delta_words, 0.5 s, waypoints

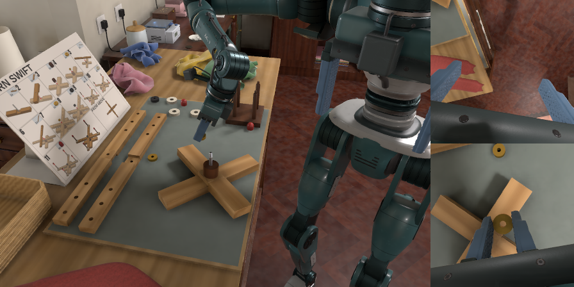R -41 515 744, -38 92 7, 20 0 98, 27. L 185 229 355, 0 100 0, 74 0 -67, 110. Base. Camera 645, 0 59 80, 100 0 0

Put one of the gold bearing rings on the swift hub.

R right 28 up 6 near 55 tipaway 0 close 26 L right 0 B500500500
